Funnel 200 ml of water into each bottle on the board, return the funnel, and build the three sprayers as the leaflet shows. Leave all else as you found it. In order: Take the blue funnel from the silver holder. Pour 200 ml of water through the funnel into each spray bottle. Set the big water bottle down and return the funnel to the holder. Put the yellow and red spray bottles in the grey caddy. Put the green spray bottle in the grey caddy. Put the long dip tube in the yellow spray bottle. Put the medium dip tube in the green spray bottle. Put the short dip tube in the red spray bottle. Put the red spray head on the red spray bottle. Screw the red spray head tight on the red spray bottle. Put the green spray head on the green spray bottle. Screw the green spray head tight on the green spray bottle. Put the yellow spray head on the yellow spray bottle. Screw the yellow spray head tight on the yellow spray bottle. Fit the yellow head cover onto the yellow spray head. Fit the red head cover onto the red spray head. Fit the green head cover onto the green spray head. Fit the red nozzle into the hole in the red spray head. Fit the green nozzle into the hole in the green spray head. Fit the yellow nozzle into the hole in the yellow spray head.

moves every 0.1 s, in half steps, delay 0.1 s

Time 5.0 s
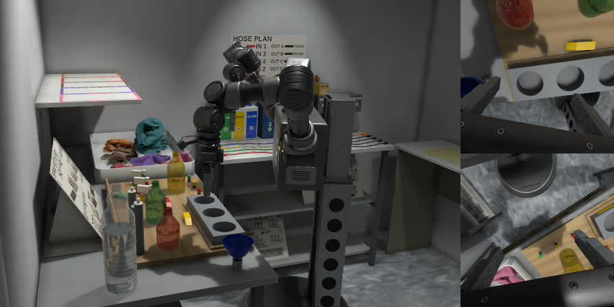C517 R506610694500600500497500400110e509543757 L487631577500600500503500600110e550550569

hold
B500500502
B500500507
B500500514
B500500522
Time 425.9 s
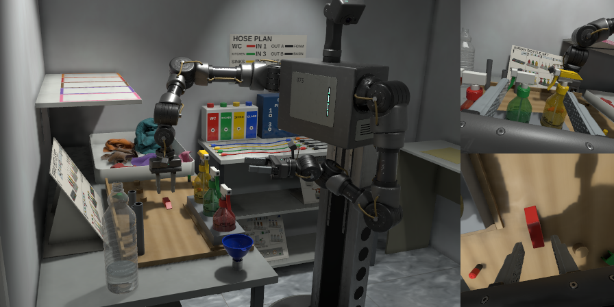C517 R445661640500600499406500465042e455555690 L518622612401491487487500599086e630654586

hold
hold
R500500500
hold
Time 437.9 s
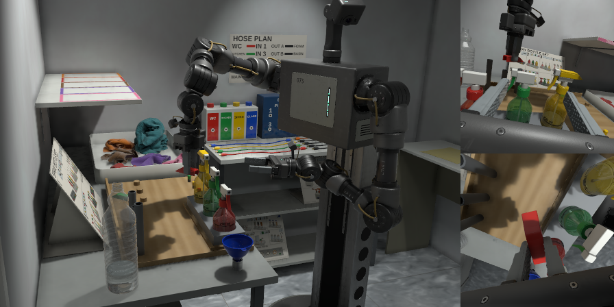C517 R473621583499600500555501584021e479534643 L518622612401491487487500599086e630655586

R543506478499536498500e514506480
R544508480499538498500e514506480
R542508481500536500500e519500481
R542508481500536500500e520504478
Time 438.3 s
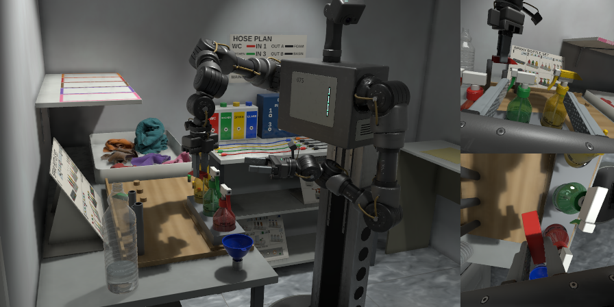C517 R482622579500600500575500567021e482535639 L518622612401491487487500599086e630654586

R541508479500536500500
R539508480500534500500
R536508483500532500500e517506481
R531508487500526500500e516500486
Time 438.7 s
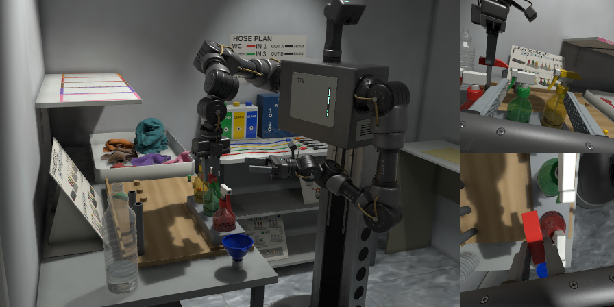C517 R490624575499600500589501546021e486537635 L518622612401491487487500599086e630654586

R524506489500520500500e513496489
R517504494499514498500e508500493
R509502497499508498500
R504502499500504500500
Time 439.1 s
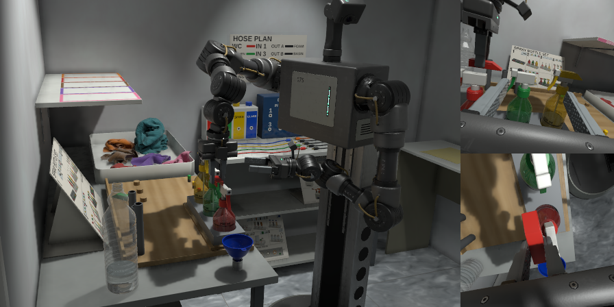C517 R495625573500600500594500534021e489537632 L518622612401491487487500599086e630654586

hold
hold
hold
hold
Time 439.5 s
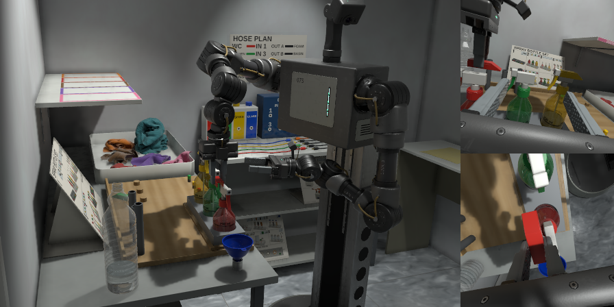C517 R495625573500600500594501533021e489537632 L518622612401491487487500599086e630654586

hold
hold
hold
hold
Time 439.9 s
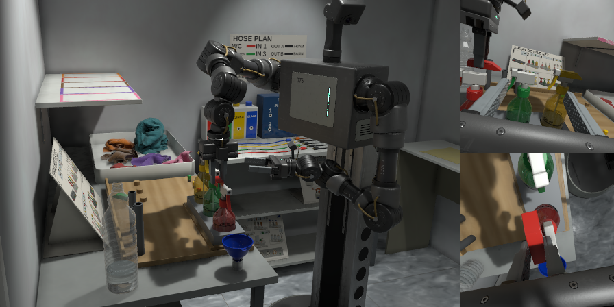C517 R495625573500600500594500533021e489537632 L518622612401491487487500599086e630654586

hold
hold
hold
hold
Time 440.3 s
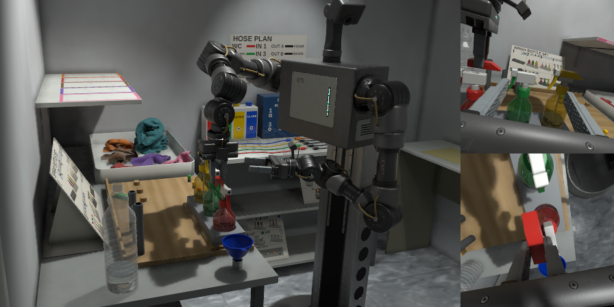C517 R495625573500600500594500533021e489537632 L518622612401491487487500599086e630654586

hold
hold
hold
hold
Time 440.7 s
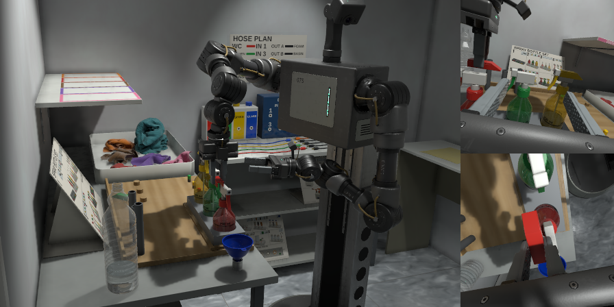C517 R495625573500600500594500533021e489537632 L518622612401491487487500599086e630654586

hold
hold
hold
hold
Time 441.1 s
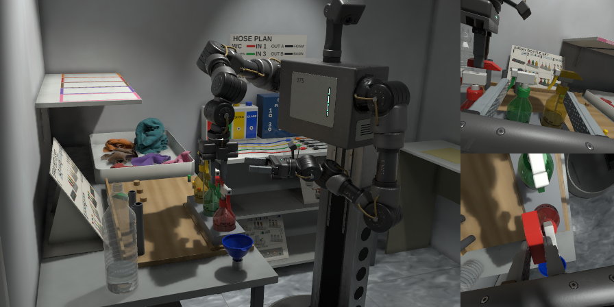C517 R495625573500600500594500533021e489537632 L518622612401491487487500599086e630654586

hold
hold
hold
hold
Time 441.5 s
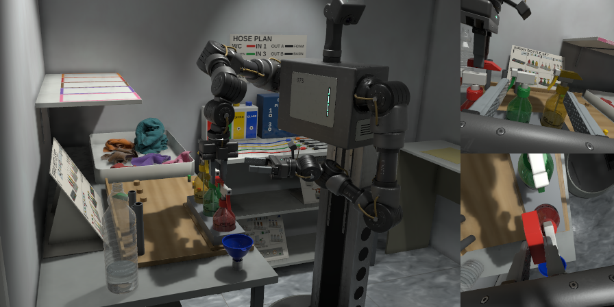C517 R495625573500600500594500533021e489537632 L518622612401491487487500599086e630654586

hold
hold
hold
hold
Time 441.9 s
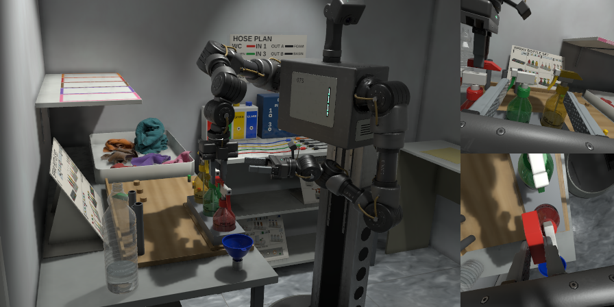C517 R495625573500600500594500533021e489537632 L518622612401491487487500599086e630654586

hold
hold
hold
hold
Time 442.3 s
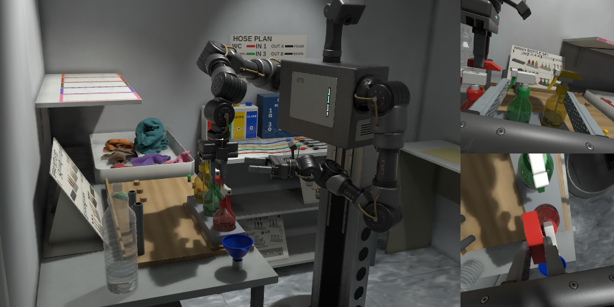C517 R495625573500600500594500533021e489537632 L518622612401491487487500599086e630654586

hold
hold
hold
hold
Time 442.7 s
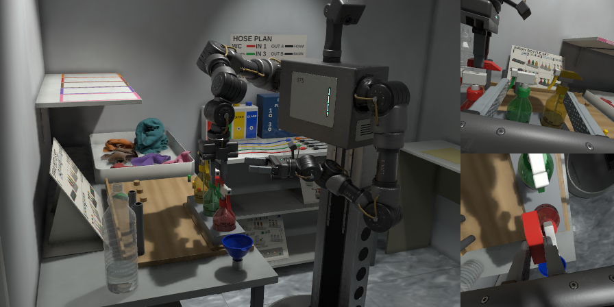C517 R495625573500600500594500533021e489537632 L518622612401491487487500599086e630654586

hold
hold
hold
R505500502
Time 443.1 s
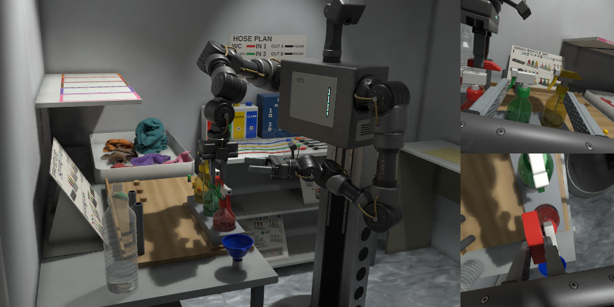C517 R495625573500600500594500533021e489537632 L518622612401491487487500599086e630654586

R510500503
R512500504
R512500504
R511500502
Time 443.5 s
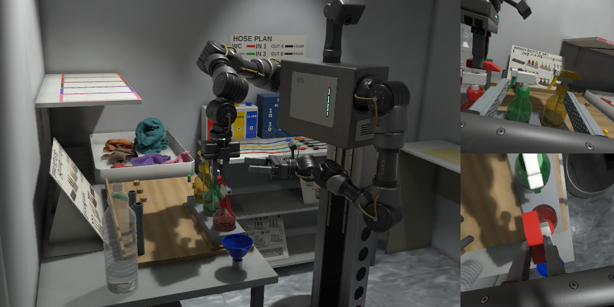C517 R497625574499600500594501533021e489536632 L518622612401491487487500599086e630654586

R510500503
R511500502
R512500504
R511502502
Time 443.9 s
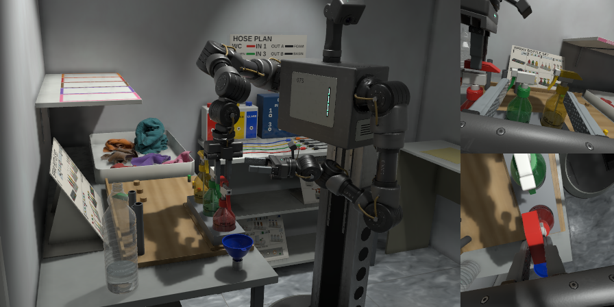C517 R499625574499600500594501533021e489536632 L518622612401491487487500599086e630654586

R507504502
R504506501
R503506501
R501506502
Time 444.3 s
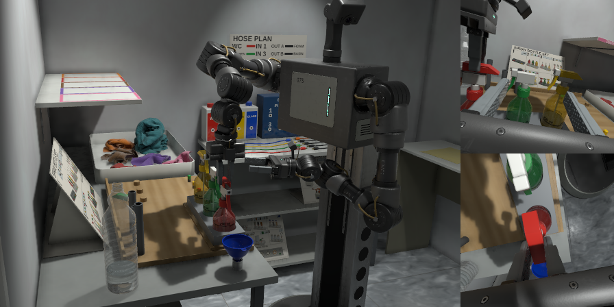C517 R500626574500600500594500533021e489537632 L518622612401491487487500599086e630654586

R498506501
R498506501
R500506500
R500508500
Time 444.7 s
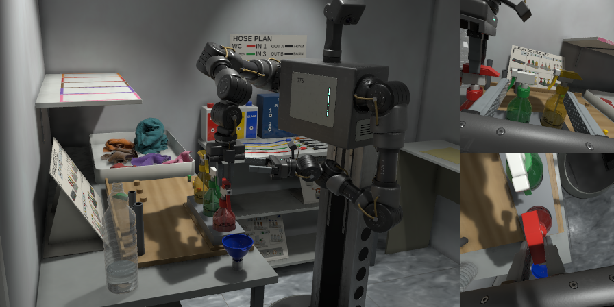C517 R500627574500600499594501533021e489538632 L518622612401491487487500599086e630654586

R500510500
R500510500
R500508500
R501508502
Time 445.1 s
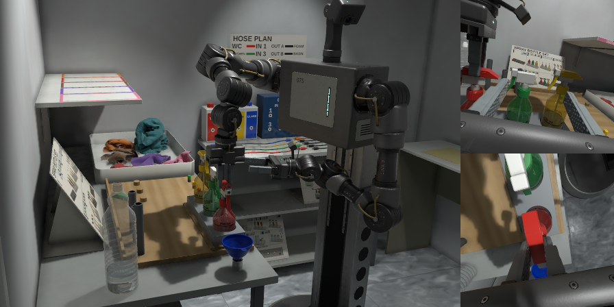C517 R500629574500600500594500533021e489539632 L518622612401491487487500599086e630654586

R501506502
R500506500
R500508500
R502508499
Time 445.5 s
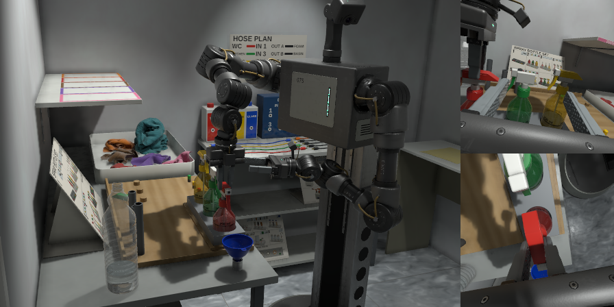C517 R500630574500600500594500533021e488540631 L518622612401491487487500599086e630654586

R500510500
R500512500
R500500500
hold
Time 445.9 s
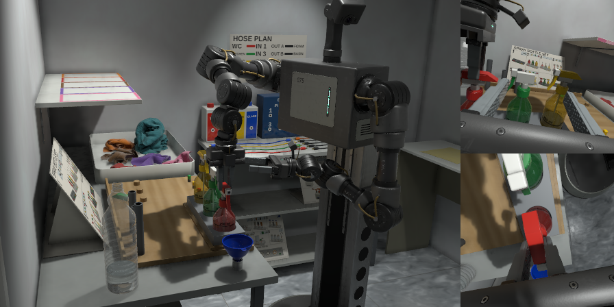C517 R500631574500600499594501533021e489540631 L518622612401491487487500599086e630654586

hold
hold
hold
hold
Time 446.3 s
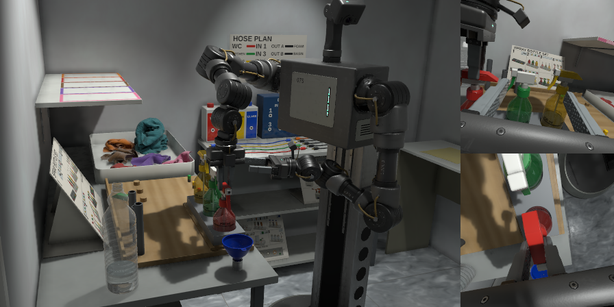C517 R500630574500600500594500533021e489540631 L518622612401491487487500599086e630654586

hold
hold
hold
hold
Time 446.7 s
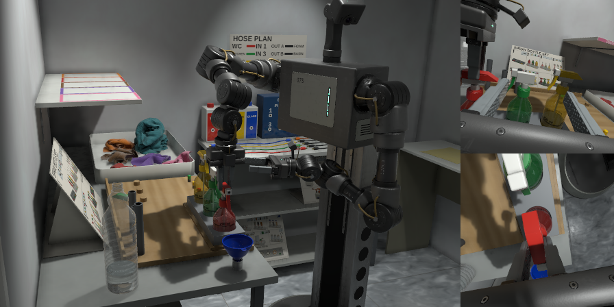C517 R500630574500600500594500533021e489540631 L518622612401491487487500599086e630654586

hold
hold
R500502500
R501506502
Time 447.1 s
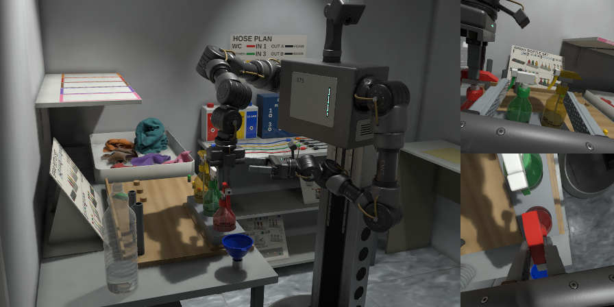C517 R500630574500600500594500533021e489540631 L518622612401491487487500599086e630654586

R501508502
R501512502
hold
hold
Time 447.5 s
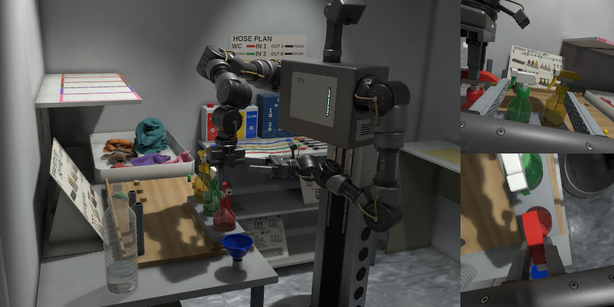C517 R500631574500600499594501533021e488540631 L518622612401491487487500599086e630654586

hold
R498508501
R498506501
R498502501
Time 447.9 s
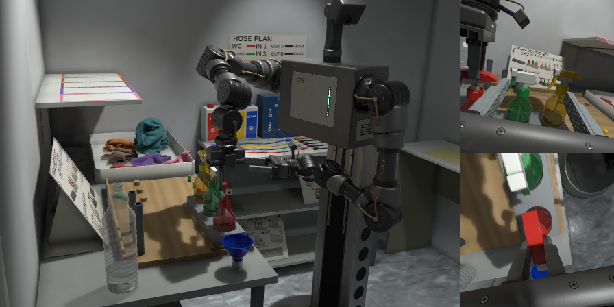C517 R500631574500600500594500533021e488540631 L518622612401491487487500599086e630654586

R498498501
R498492501
R498490501
R500490500
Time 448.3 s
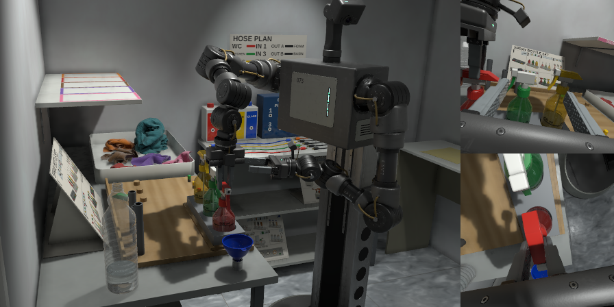C517 R500630574500600500594500533021e488540631 L518622612401491487487500599086e630654586

hold
hold
hold
hold
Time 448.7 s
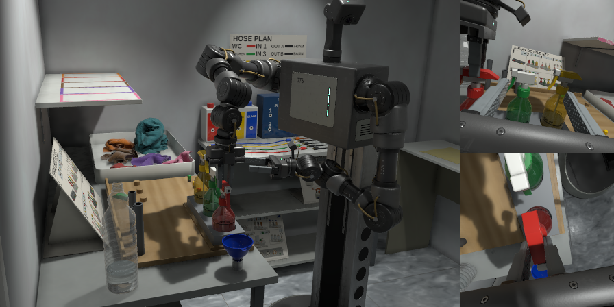C517 R500629574500600500594500533021e488540631 L518622612401491487487500599086e630654586

hold
hold
hold
hold
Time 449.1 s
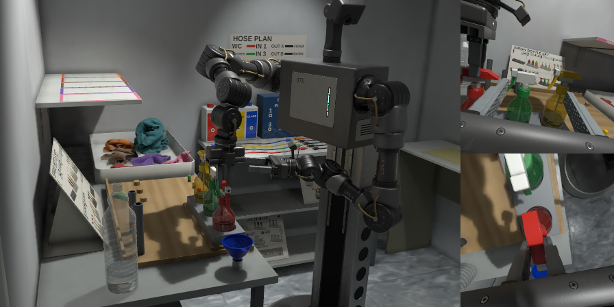C517 R500629574500600500594500533021e488540631 L518622612401491487487500599086e630654586

hold
hold
hold
hold
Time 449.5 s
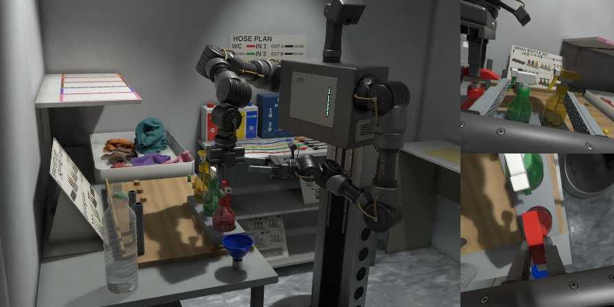C517 R500629574500600500594500533021e488540631 L518622612401491487487500599086e630654586

hold
hold
hold
hold
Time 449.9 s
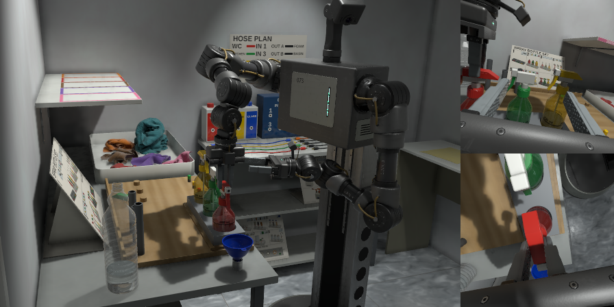C517 R500629574500600500594500533021e488540631 L518622612401491487487500599086e630654586

hold
hold
hold
hold
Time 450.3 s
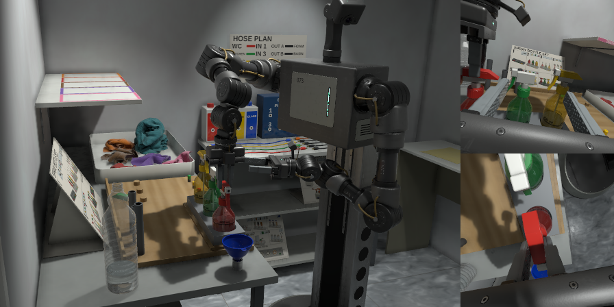C517 R500629574500600500594500533021e488540631 L518622612401491487487500599086e630654586

hold
hold
hold
hold
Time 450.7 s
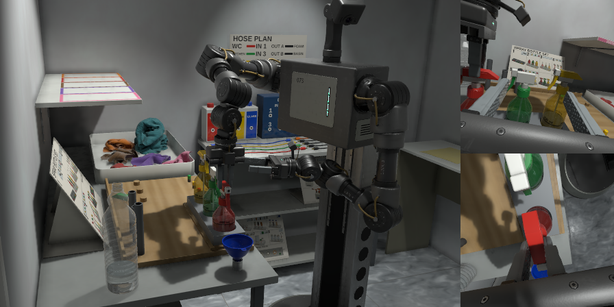C517 R500629574500600500594500533021e488540631 L518622612401491487487500599086e630654586

hold
hold
hold
hold
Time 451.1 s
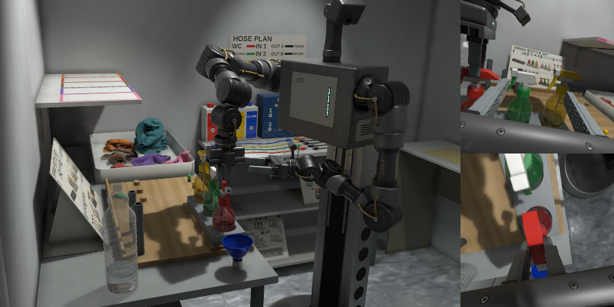C517 R500629574500600500594500533021e488540631 L518622612401491487487500599086e630654586

hold
hold
hold
hold
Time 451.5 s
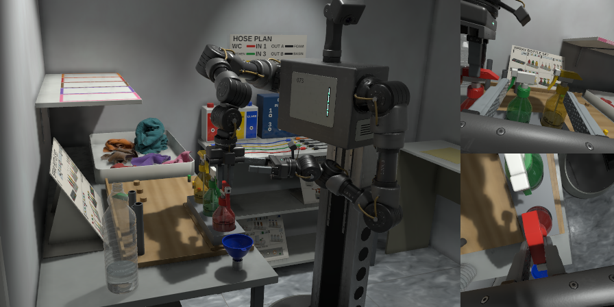C517 R500629574500600500594500533021e488540631 L518622612401491487487500599086e630654586

hold
hold
hold
hold
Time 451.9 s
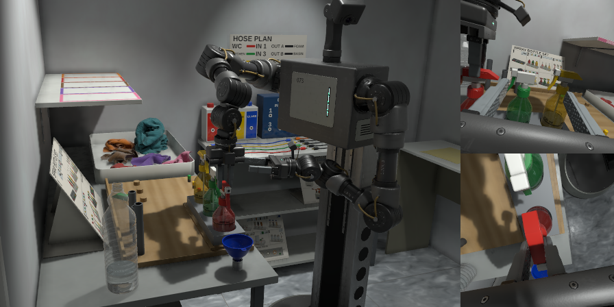C517 R500629574500600500594500533021e488540631 L518622612401491487487500599086e630654586

hold
hold
hold
hold
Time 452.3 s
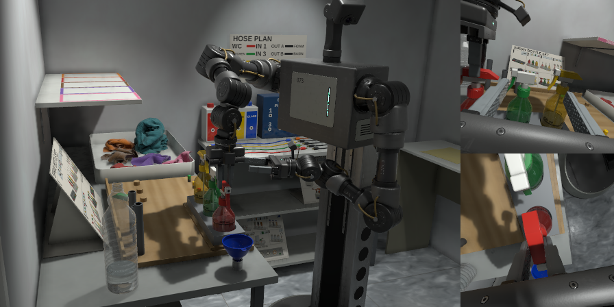C517 R500629574500600500594500533021e488540631 L518622612401491487487500599086e630654586

hold
hold
hold
hold
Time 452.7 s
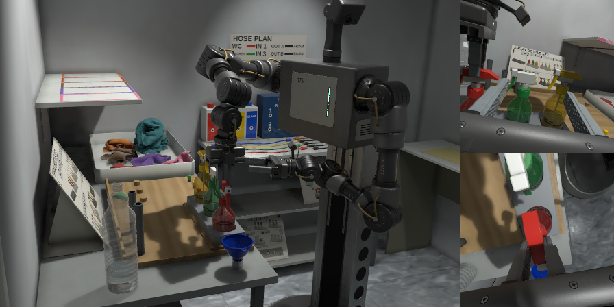C517 R500629574500600500594500533021e488540631 L518622612401491487487500599086e630654586

hold
hold
hold
hold
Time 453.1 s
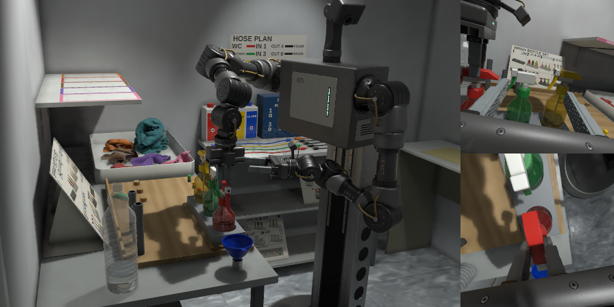C517 R500629574500600500594500533021e488540631 L518622612401491487487500599086e630654586

hold
hold
hold
hold
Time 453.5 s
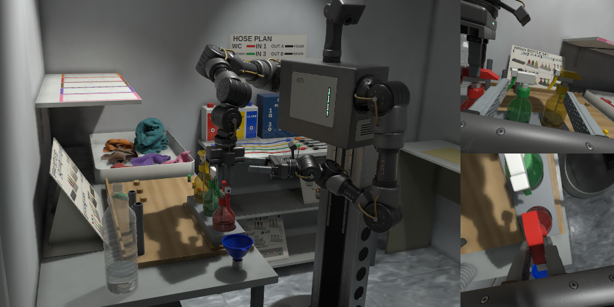C517 R500629574500600500594500533021e488540631 L518622612401491487487500599086e630654586

hold
hold
hold
hold
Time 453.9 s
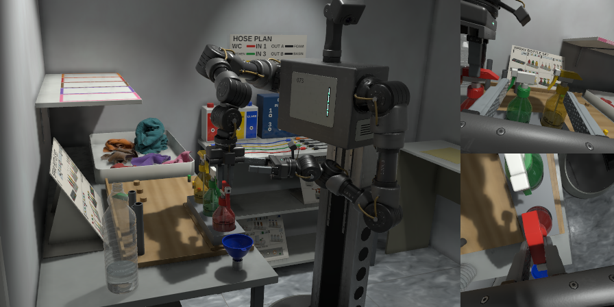C517 R500629574500600500594500533021e488540631 L518622612401491487487500599086e630654586

hold
hold
hold
hold
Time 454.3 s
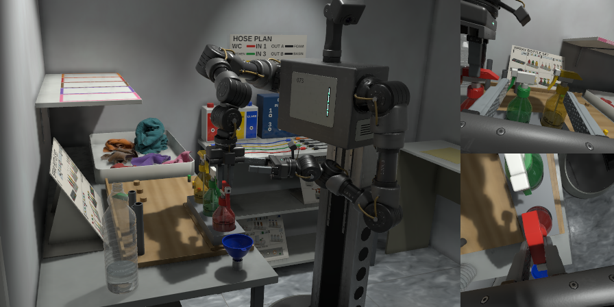C517 R500629574500600500594500533021e488540631 L518622612401491487487500599086e630654586

hold
hold
hold
hold
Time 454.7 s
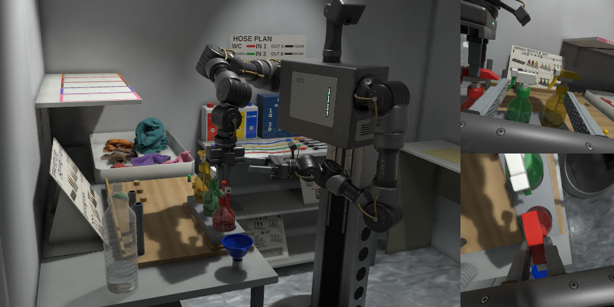C517 R500629574500600500594500533021e488540631 L518622612401491487487500599086e630654586

hold
hold
hold
hold
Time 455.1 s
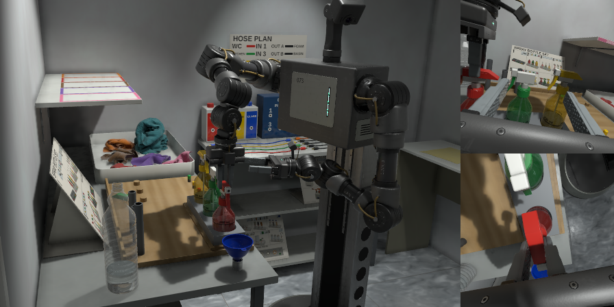C517 R500629574500600500594500533021e488540631 L518622612401491487487500599086e630654586

hold
hold
hold
hold
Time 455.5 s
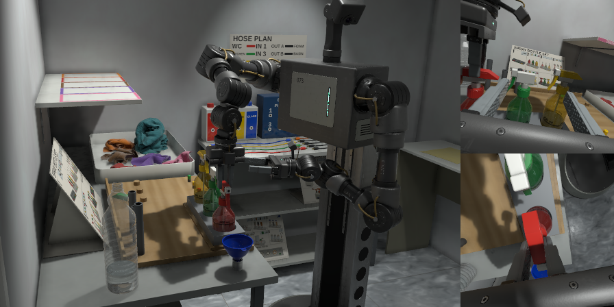C517 R500629574500600500594500533021e488540631 L518622612401491487487500599086e630654586

hold
hold
hold
hold
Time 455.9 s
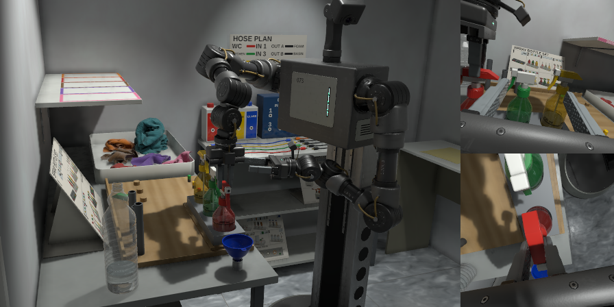C517 R500629574500600500594500533021e488540631 L518622612401491487487500599086e630654586

hold
hold
hold
hold
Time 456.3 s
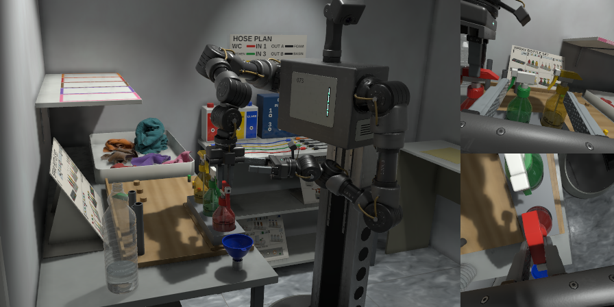C517 R500629574500600500594500533021e488540631 L518622612401491487487500599086e630654586

hold
hold
hold
hold
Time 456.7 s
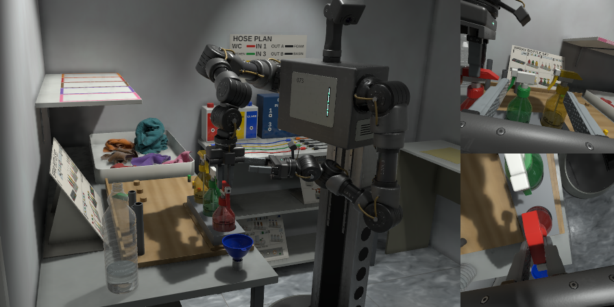C517 R500629574500600500594500533021e488540631 L518622612401491487487500599086e630654586

hold
hold
hold
hold
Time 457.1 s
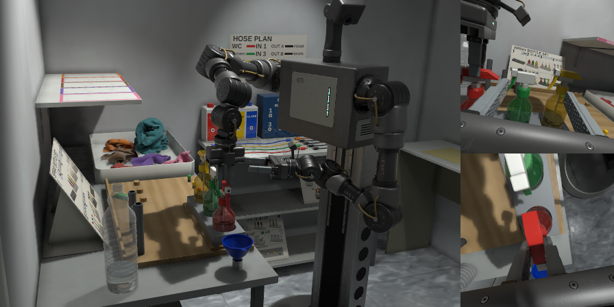C517 R500629574500600500594500533021e488540631 L518622612401491487487500599086e630654586

hold
hold
hold
hold
